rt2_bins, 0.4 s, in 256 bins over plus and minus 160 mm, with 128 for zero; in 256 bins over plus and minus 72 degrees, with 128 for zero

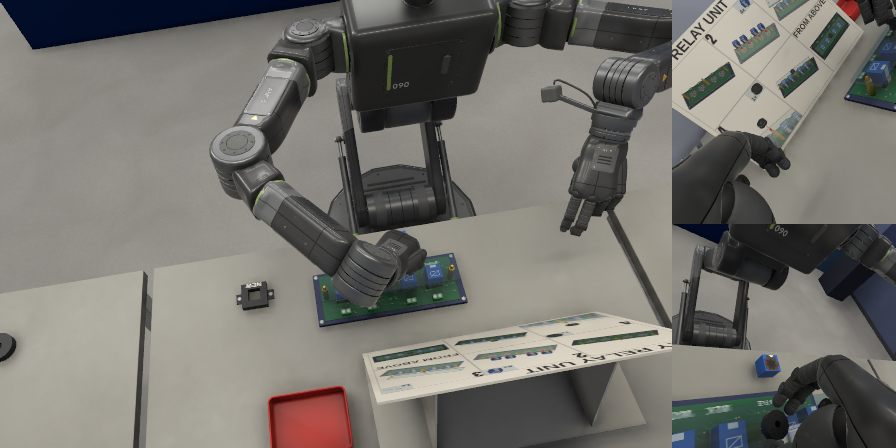R 515 -143 74, -1 1 -100, -78 63 2, 31, tips 15 24 124, 24 70 126, 6 70 126, -10 40 66, -22 39 60. L 472 185 121, 0 -1 -100, -91 42 -1, 67, tips 15 -6 124, 24 -88 125, 7 -88 126, -10 -40 66, -21 -39 60. Base. Camera 940 -234 923, -54 1 -84, 14 99 -8

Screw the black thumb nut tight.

0 128 128 129 128 128 129 173 128 128 128 128 128 128 128 128 128 128 128 128 128 128 128 128 128 128 128 128 128 76 128 128 128 128 128 128 128 128 128 128 128 128 128 128 128 128 128 128
